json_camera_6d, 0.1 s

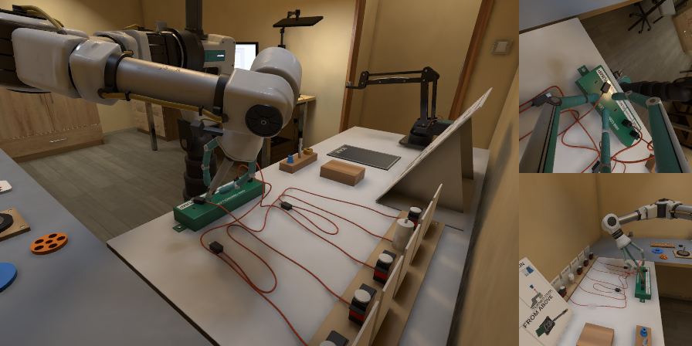R -100 35 614, -42 58 70, 30 -63 71, 28, tips 0 -20 199, 18 10 199, -17 10 199. Camera 358, 1 -91 -40
{"arm": {"position": [-0.100, 0.035, 0.614], "rotation": [-0.857, -0.507, -0.091, 0.299, -0.634, 0.713], "gripper": 0.028, "thumb": [0.000, -0.020, 0.199], "index": [0.018, 0.010, 0.199], "middle": [-0.017, 0.010, 0.199]}}

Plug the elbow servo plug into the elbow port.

{"arm": {"position": [-0.098, 0.036, 0.615], "rotation": [-0.833, -0.546, -0.084, 0.344, -0.631, 0.695], "gripper": 0.028, "thumb": [0.000, -0.020, 0.200], "index": [0.017, 0.010, 0.200], "middle": [-0.018, 0.010, 0.199]}}
